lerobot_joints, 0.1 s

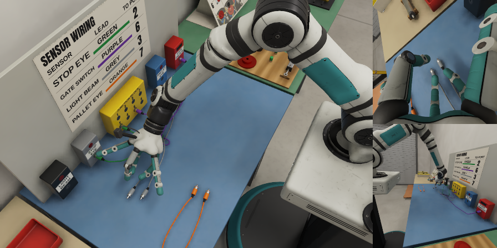R joints -16 42 105 78 46 44, 569 334 83, 4 74 -67, -1 -67 -75, 42, tips 0 -29 147, 113 -37 129, 17 23 147, -17 24 147, -113 -37 129. Torso joints 688. Base. Camera 207 618 958, 30 -49 -82, -86 -51 -1
{"j1.pos": -16.3, "j2.pos": 42.3, "j3.pos": 104.7, "j4.pos": 77.5, "j5.pos": 46.3, "j6.pos": 44.1, "grip.pos": 26, "thumb_x.pos": 0.0, "thumb_y.pos": -29.2, "thumb_z.pos": 146.6, "index_x.pos": 113.2, "index_y.pos": -36.9, "index_z.pos": 128.8, "middle_x.pos": 16.7, "middle_y.pos": 23.1, "middle_z.pos": 146.6, "ring_x.pos": -16.9, "ring_y.pos": 23.8, "ring_z.pos": 146.7, "little_x.pos": -112.7, "little_y.pos": -36.8, "little_z.pos": 129.3, "t1.pos": 687.5, "forward.pos": 0.0, "left.pos": 0.0, "turn_left.pos": 0.0}

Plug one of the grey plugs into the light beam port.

{"j1.pos": -17.7, "j2.pos": 46.7, "j3.pos": 101.3, "j4.pos": 78.9, "j5.pos": 47.4, "j6.pos": 42.6, "grip.pos": 27, "thumb_x.pos": 0.0, "thumb_y.pos": -29.5, "thumb_z.pos": 146.6, "index_x.pos": 113.3, "index_y.pos": -36.5, "index_z.pos": 129.4, "middle_x.pos": 16.7, "middle_y.pos": 23.2, "middle_z.pos": 146.6, "ring_x.pos": -17.6, "ring_y.pos": 23.8, "ring_z.pos": 146.4, "little_x.pos": -112.4, "little_y.pos": -36.6, "little_z.pos": 129.4, "t1.pos": 687.5, "forward.pos": 0.0, "left.pos": 0.0, "turn_left.pos": 0.0}
